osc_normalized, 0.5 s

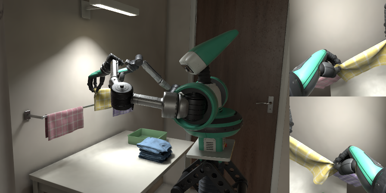R 611 -191 1225, 21 7 -98, 98 -9 20, 0, tips 17 40 124, 22 53 126, 3 49 124, -11 47 119, -27 49 109. L 626 15 1222, 18 -9 -98, -98 9 -19, 0, tips 15 -45 122, 24 -55 125, 5 -55 124, -12 -53 120, -27 -51 109. Base. Camera -195 1238 1414, 39 -91 -15, -92 -40 1

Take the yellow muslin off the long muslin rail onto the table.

[-0.129, 0.334, -0.192, 0.001, -0.045, -0.005, 1.00, 0.000, 0.000, 0.000, 0.000, 0.000, 0.000, 0.000, 0.000, 0.000, 0.000, 0.000, 0.000, 0.000, 0.000, 0.000, -0.129, 0.334, -0.187, -0.003, -0.048, 0.004, 1.00, 0.000, 0.000, 0.000, 0.000, 0.000, 0.000, 0.000, 0.000, 0.000, 0.000, 0.007, 0.000, 0.000, 0.000, 0.000, 0.000, 0.000, 0.000]
